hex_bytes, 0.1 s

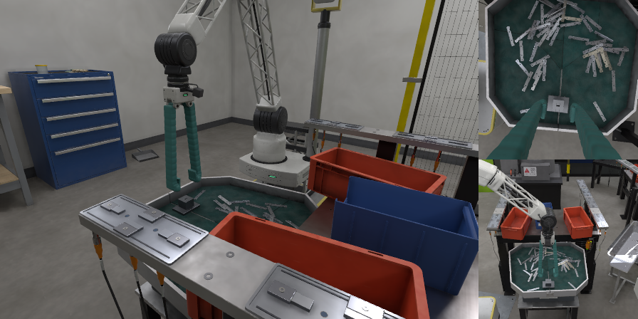R -182 395 835, 0 100 0, -61 0 -79, 66. Camera 510, 0 36 93, 100 -1 0

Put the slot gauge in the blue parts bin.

8047FF8C4800800800A6D
